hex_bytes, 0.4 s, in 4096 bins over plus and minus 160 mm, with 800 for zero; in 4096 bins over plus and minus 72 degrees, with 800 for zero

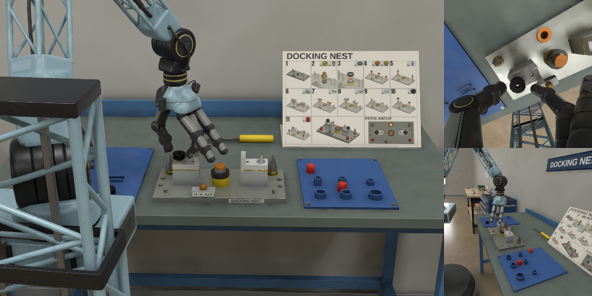R -121 639 1472, 0 100 0, 84 0 -55, 46, tips 0 -34 176, 30 120 161, 0 35 178, -30 122 159. Base. Camera 750, 0 40 92, 100 1 0

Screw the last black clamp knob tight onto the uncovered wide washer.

5B760472C8048005DAB678008008008008317D48007C780080080C7FA800800800
